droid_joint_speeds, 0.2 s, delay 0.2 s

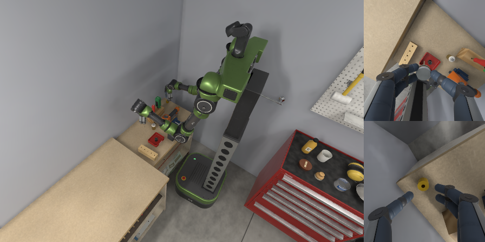R joints 9 20 56 -18 -38 -145, 632 -317 808, 4 7 -100, -85 52 0, 43, tips 0 -31 145, 12 29 147, -12 30 147. L joints 10 11 112 41 -107 121, 523 230 1060, 0 0 -100, 39 -92 0, 23, tips 0 20 145, 12 -19 146, -12 -20 146. Torso joints 751. Base. Camera -116 1002 2218, 25 -60 -76, -88 -47 8

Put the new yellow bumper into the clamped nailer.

[-0.01, -0.01, 0.03, 0.00, -0.02, 0.00, 0.66, 0.000, 0.000, 0.000, 0.000, 0.000, 0.000, 0.000, 0.000, 0.000, 0.00, 0.00, 0.00, 0.00, 0.00, 0.00, 0.94, 0.000, 0.000, 0.000, 0.000, 0.000, 0.000, 0.000, 0.000, 0.000, 0.000, 0.000, 0.000, 0.00]
